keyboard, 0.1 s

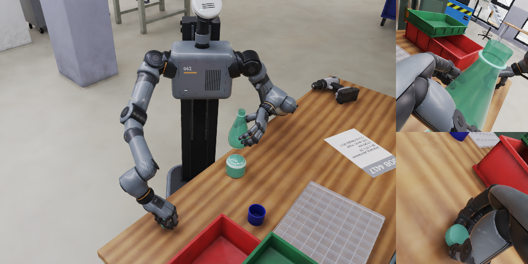R -105 992 755, -1 100 -1, 95 0 -31, 24, tips 16 25 123, 25 67 125, 6 64 124, -13 41 59. L 178 791 1040, -84 52 -15, -17 0 98, 76, tips 17 0 124, 28 -91 125, 6 -94 124, -17 -91 121. Camera 1009, 1 61 80, 100 -1 0

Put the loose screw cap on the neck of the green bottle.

R> r1 x15
